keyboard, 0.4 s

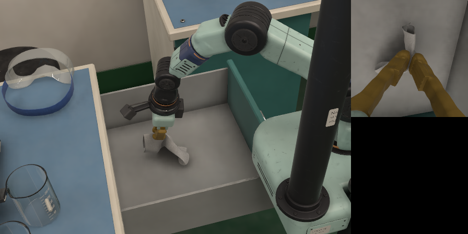R -98 792 741, -19 96 19, -4 -20 98, 2. Camera 889, -5 71 70, 100 7 0

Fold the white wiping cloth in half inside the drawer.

> d5 r13 w8 k5 q3 j7 z3
